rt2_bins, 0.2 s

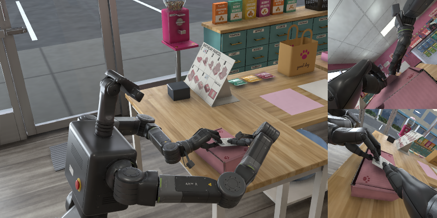R 631 -105 830, -17 14 -98, 29 95 8, 30, tips 55 104 74, 26 144 97, 4 154 102, -17 145 97, -40 123 85. L 587 -10 872, 86 2 -50, -50 11 -86, 0, tips 16 -41 124, 21 -53 125, 4 -52 124, -12 -49 122, -27 -50 109. Base. Camera -228 -1136 1738, 40 80 -45, 88 -47 -5

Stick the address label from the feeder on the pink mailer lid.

0 128 128 127 128 128 128 174 128 128 128 128 128 128 128 128 128 128 128 128 128 128 128 128 128 128 128 128 128 255 128 128 128 128 128 128 128 128 128 128 128 128 128 128 128 128 128 128
